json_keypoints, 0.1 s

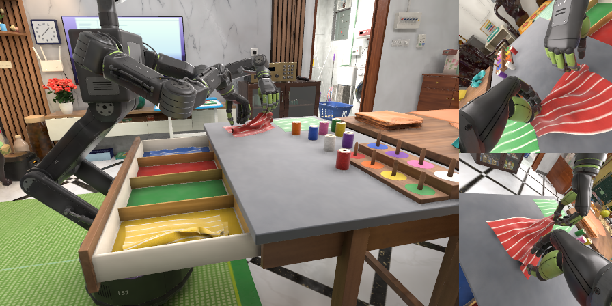R 483 -8 799, 0 0 -100, 79 62 0, 23, tips 15 27 125, 21 64 125, 4 65 126, -13 64 122, -28 66 109. L 617 71 828, 0 0 -100, -15 99 0, 0, tips 16 -43 122, 21 -57 125, 4 -56 125, -13 -52 122, -27 -54 109. Base. Camera 413 -1085 1041, 3 94 -33, 100 -5 -2
{"right": {"points": [483.2, -7.5, 918.5, 466.3, -21.0, 798.5, 500.3, 5.8, 798.5], "thumb": [15.4, 26.5, 124.6], "index": [21.3, 64.3, 125.4], "middle": [4.1, 65.3, 125.5], "ring": [-12.8, 64.1, 122.0], "little": [-28.0, 66.3, 109.0]}, "left": {"points": [616.1, 70.8, 947.6, 615.2, 81.3, 827.6, 618.2, 61.5, 827.5], "thumb": [16.3, -42.7, 122.3], "index": [21.0, -56.6, 124.8], "middle": [4.1, -56.2, 124.7], "ring": [-12.6, -52.0, 121.8], "little": [-27.4, -54.1, 109.0]}, "base": [0.0, 0.0, 0.000]}

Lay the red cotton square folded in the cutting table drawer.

{"right": {"points": [485.3, -12.6, 916.2, 470.2, -21.5, 796.2, 500.5, -3.7, 796.2], "thumb": [15.4, 31.5, 124.6], "index": [21.3, 59.9, 125.5], "middle": [4.1, 59.8, 125.5], "ring": [-12.8, 61.3, 122.0], "little": [-27.5, 62.0, 109.0]}, "left": {"points": [616.5, 71.1, 945.7, 615.6, 81.6, 825.8, 618.7, 61.5, 825.7], "thumb": [16.0, -48.6, 120.1], "index": [20.6, -51.2, 122.7], "middle": [4.3, -55.3, 123.6], "ring": [-12.7, -52.4, 121.8]}, "base": [-0.1, -0.2, 0.000]}
